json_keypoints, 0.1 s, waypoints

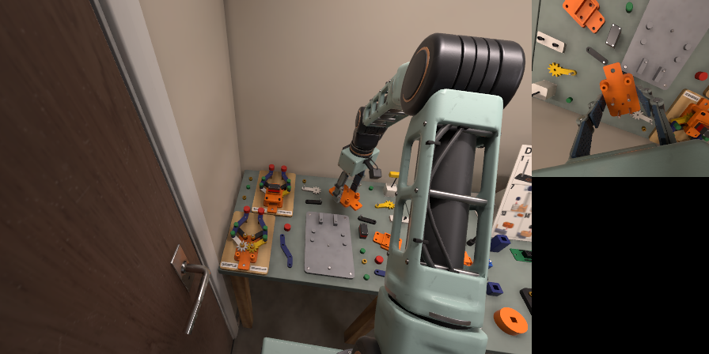R 579 -40 886, 0 0 -100, -64 77 0, 67. Base. Camera -1 146 1537, 68 10 -73, 14 -99 0
{"arm": {"points": [578.5, -40.1, 1005.9, 606.9, -73.5, 886.0, 550.9, -6.9, 885.8]}, "base": [0.0, 0.0, 0.000]}

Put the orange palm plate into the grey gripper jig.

{"arm": {"points": [545.3, -27.2, 1004.3, 567.0, -60.9, 884.4, 524.3, 6.1, 884.2]}, "base": [0.3, 0.4, 0.000]}
